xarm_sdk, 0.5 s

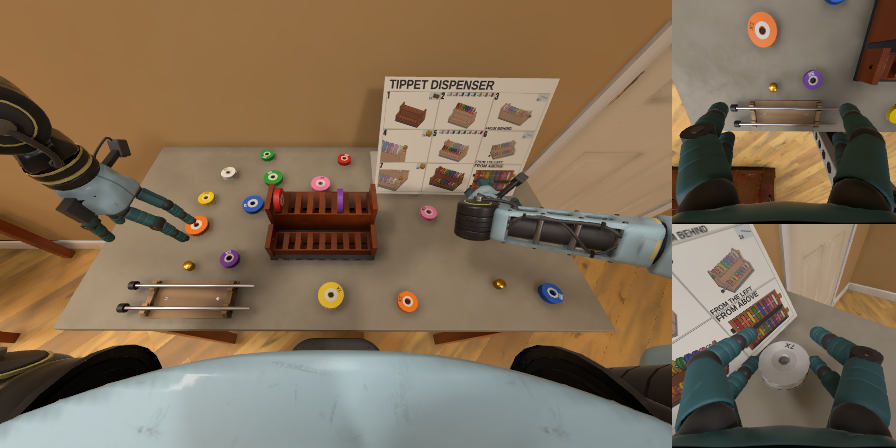R 485 -411 85, 60 -67 -44, -77 -63 -9, 54, tips 19 -35 131, 19 35 131, -19 36 131, -19 -36 131. L 329 340 191, 0 0 -100, 0 -100 0, 112, tips 19 66 131, 19 -66 131, -19 -66 131, -19 66 131. Base. Head 0 58. Camera 121 0 539, 53 0 -85, 0 -100 0
right.set_servo_cartesian([485.0, -411.1, 84.6, -168.5, -63.1, -61.1])
right.set_gripper_position(409)
right.move_thumb(18.6, -35.1, 131.0)
right.move_index(18.6, 34.8, 130.8)
right.move_middle(-18.6, 35.6, 130.7)
right.move_ring(-18.6, -35.8, 131.3)
left.set_servo_cartesian([329.4, 340.3, 191.1, 180.0, 0.1, 0.0])
left.set_gripper_position(850)
left.move_thumb(18.6, 66.1, 131.0)
left.move_index(18.6, -66.1, 131.0)
left.move_middle(-18.6, -66.1, 131.0)
left.move_ring(-18.6, 66.1, 131.0)
base.move(0.0, 0.0, 0.0)
head.move(0.1, 58.1)

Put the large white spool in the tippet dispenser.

right.set_servo_cartesian([479.2, -330.8, 115.1, -161.5, -41.3, -70.0])
right.set_gripper_position(410)
right.move_thumb(18.5, -35.3, 131.0)
right.move_index(18.6, 35.1, 130.8)
right.move_middle(-18.6, 31.9, 130.2)
right.move_ring(-18.6, -31.9, 131.2)
left.set_servo_cartesian([329.7, 340.4, 191.0, 179.9, 0.2, 0.0])
base.move(-0.1, -0.1, 0.0)
